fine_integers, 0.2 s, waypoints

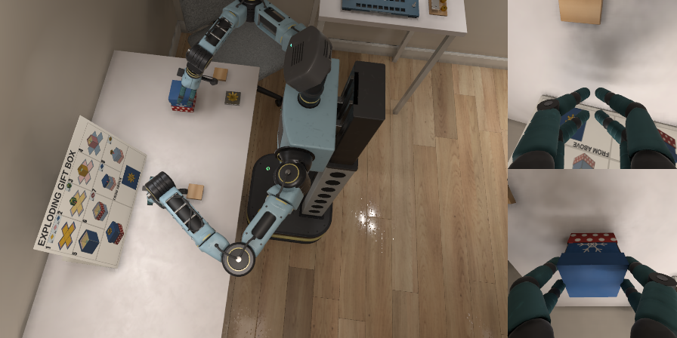R 488 -138 885, 34 1 -94, -3 100 0, 81, tips 19 -48 131, 19 49 131, -19 49 132, -19 -48 131. L 514 268 872, 30 -19 -94, -7 97 -22, 6, tips 19 11 131, 19 -11 131, -19 -12 131, -19 11 131. Base. Camera 160 630 2118, 3 -37 -93, -99 -13 2
48806,-13797,88484,-372,27970,123,8128,1861,-4806,13127,1857,4942,13129,-1857,4946,13159,-1857,-4800,13135,51399,26842,87207,-1443,28276,-2967,583,1878,1114,13095,1857,-1089,13118,-1857,-1154,13094,-1857,1125,13096,0,0,0

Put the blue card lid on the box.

48804,-13752,88233,-370,27970,125,6640,1861,-4142,13158,1857,3647,13201,-1857,3753,13229,-1857,-3592,13198,51397,26862,87208,-1442,28276,-2957,602,1883,1126,13101,1857,-1051,13132,-1857,-1087,13127,-1857,1096,13132,4,-21,-3
